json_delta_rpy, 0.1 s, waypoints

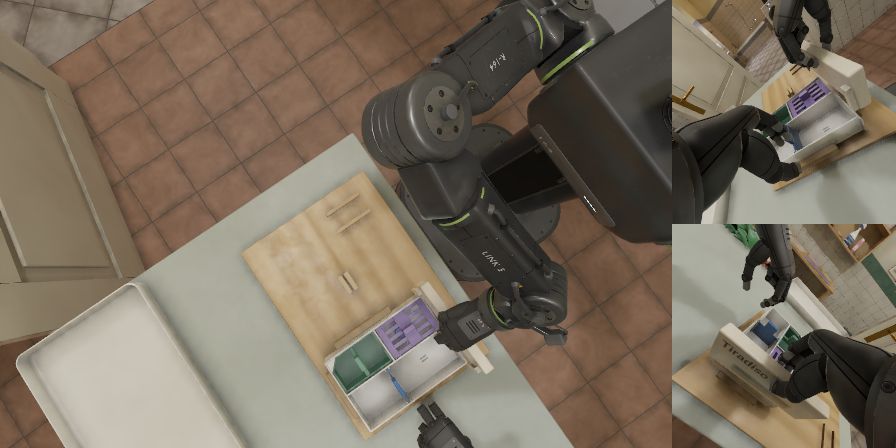R 406 105 151, -1 0 -100, 100 4 -1, 13, tips 13 25 104, 20 51 105, 5 51 105, -8 35 47, -18 35 43. L 518 218 138, 1 0 -100, -13 99 -1, 31, tips 13 -17 104, 20 -61 106, 5 -61 105, -8 -34 55, -18 -33 50. Base. Camera 517 -92 963, -6 -7 -100, -82 57 0

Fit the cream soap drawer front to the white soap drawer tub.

{"right": {"position": {"x": -1.5, "y": 11.6, "z": -9.6}, "rotation": {"roll": 0.2, "pitch": -0.1, "yaw": -2.0}, "grip": 0.01, "thumb": {"thumb_x": 1.1, "thumb_y": 14.6, "thumb_z": -4.8}, "index": {"index_x": -1.1, "index_y": -7.4, "index_z": -2.6}, "middle": {"middle_x": 0.6, "middle_y": -7.3, "middle_z": -3.9}, "ring": {"ring_x": -0.1, "ring_y": -0.7, "ring_z": 0.5}, "little": {"little_x": 0.6, "little_y": -0.9, "little_z": 0.9}}, "left": {"position": {"x": 0.0, "y": -0.8, "z": 0.1}, "rotation": {"roll": -0.1, "pitch": 0.2, "yaw": -0.4}, "grip": 0.40, "thumb": {"thumb_x": -0.1, "thumb_y": 0.0, "thumb_z": 0.0}, "index": {"index_x": 0.2, "index_y": 0.6, "index_z": 0.2}, "middle": {"middle_x": 0.0, "middle_y": -0.2, "middle_z": 0.1}, "ring": {"ring_x": -0.1, "ring_y": -0.1, "ring_z": -0.3}, "little": {"little_x": 0.4, "little_y": -0.2, "little_z": -0.3}}, "base": {"forward": 0.5, "left": 0.0, "turn_left": 0.0}}
